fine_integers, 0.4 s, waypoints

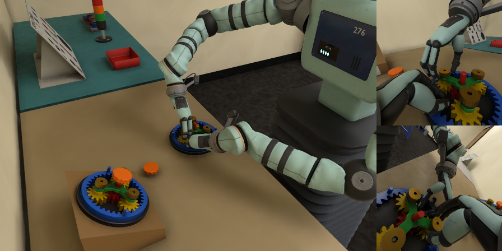R 452 -181 52, 0 -1 -100, 19 98 -1, 35, tips 13 15 104, 18 63 105, 3 63 105. L 427 -148 16, -24 -64 -73, -93 36 -1, 0, tips 14 -30 104, 13 -48 105, 4 -36 63. Base. Camera 765 490 620, -35 -72 -60, -90 44 0
45215,-18095,5158,2976,31226,-185,3475,1271,1547,10427,1757,6276,10497,321,6290,10477,42701,-14763,1638,13911,-20333,5658,0,1427,-2996,10427,1343,-4783,10503,435,-3641,6277,0,0,0

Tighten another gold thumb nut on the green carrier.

45302,-18090,5237,-10670,29562,-10,2012,1270,2301,10427,1758,5716,10499,317,5758,10474,42597,-14836,596,13984,-20297,5451,521,631,-2571,10466,1231,-5083,10578,428,-3625,6255,2,34,0
